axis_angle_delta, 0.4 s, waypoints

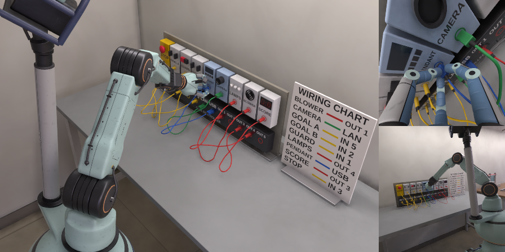R 615 377 191, 84 16 -52, -51 -9 -86, 12, tips 0 -8 142, 16 6 146, -16 6 146. Base. Camera -229 -801 1044, 44 68 -59, 83 -55 -1

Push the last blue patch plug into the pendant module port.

position: -1.4 -0.2 -0.5; rotation: 0.14 -0.96 -0.22 12.8; gripper: 3.1; thumb: 0.0 -1.4 0.3; index: 0.6 0.6 0.0; middle: -0.5 0.6 0.0
base: 0.0 0.0 0.0
